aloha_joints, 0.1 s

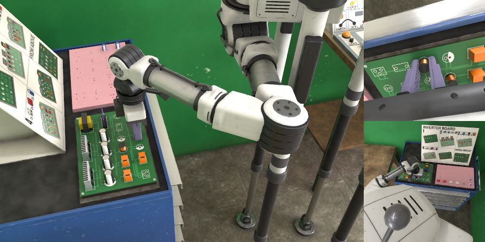R joints -105 92 83 135 -97 -93 -49, 509 206 990, 0 0 -100, -32 95 0, 17. Torso joints 688. Base. Camera 308 914 1732, 8 -71 -70, -100 -10 -2
[-1.835, 1.614, 1.444, 2.355, -1.689, -1.629, -0.856, 0.15, 0.688, 0.000, 0.000, 0.000]

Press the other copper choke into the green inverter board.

[-1.835, 1.614, 1.444, 2.355, -1.689, -1.629, -0.856, 0.28, 0.688, 0.000, 0.000, 0.000]
